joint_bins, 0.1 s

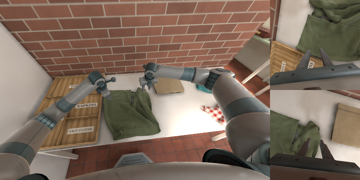R joints 69 34 -87 99 59 -80 63, 647 -163 929, 23 -1 -97, 8 -100 3, 44. L joints 43 29 -52 110 41 -101 -7, 604 149 939, 26 -3 -97, -87 -44 -22, 43. Torso joints 845. Base. Head -7 51. Camera 133 -9 1565, 63 -7 -78, -11 -99 0

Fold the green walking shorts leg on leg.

128 126 128 122 128 130 124 87 128 125 132 122 127 127 137 86 128 128 128 128 128 128
